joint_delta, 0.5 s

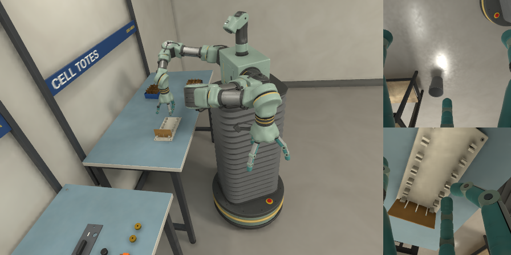R joints 102 37 -111 113 -112 87 75, 453 -167 109, -1 0 -100, -89 46 1, 60, tips 0 -87 145, 12 7 147, -12 6 146. L joints 107 19 68 110 26 124 93, 195 577 302, 0 0 -100, 0 -100 0, 142, tips 0 82 147, 71 -41 147, -71 -41 147. Torso joints 399. Base. Camera 515 1156 934, -11 -80 -59, -96 24 -14

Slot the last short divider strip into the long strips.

R460314531285531508464499t500500500i499500500m500500500 L501500500501499500499500 B500500500
